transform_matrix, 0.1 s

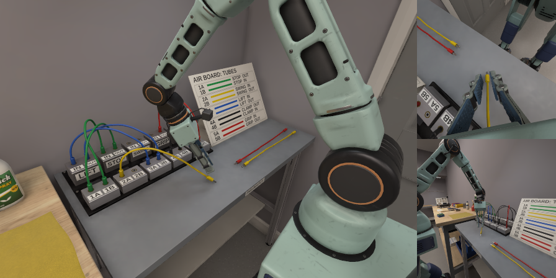R 393 -50 80, -33 -34 -88, -72 69 0, 20. Base. Camera 42 395 518, 53 -67 -52, -77 -64 4
matrix: -0.612 -0.719 -0.328 0.393 -0.634 0.695 -0.339 -0.050 0.472 0.001 -0.882 0.080; gripper: 0.020
base: 0.000 0.000 0.000

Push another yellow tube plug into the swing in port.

matrix: -0.639 -0.688 -0.343 0.393 -0.607 0.725 -0.324 -0.051 0.472 0.001 -0.882 0.069
